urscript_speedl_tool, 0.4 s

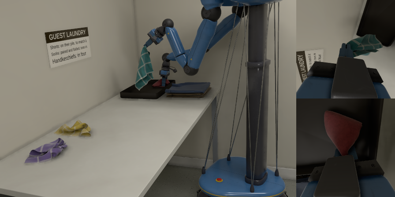R 87 577 2493, -15 99 6, 38 0 93, 19. L -28 216 2159, -67 59 45, 57 80 -19, 2. Base. Camera 601, -2 27 96, 100 8 0

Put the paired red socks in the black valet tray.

speedl(in_tool([-0.003, -0.001, 0.004, -0.02, 0.00, -0.02]), a=5) # right
rq_move(105) # right
speedl(in_tool([0.000, 0.000, 0.000, 0.00, 0.00, 0.00]), a=5) # left
rq_move(254) # left
set_base([0.000, 0.000, 0.000])
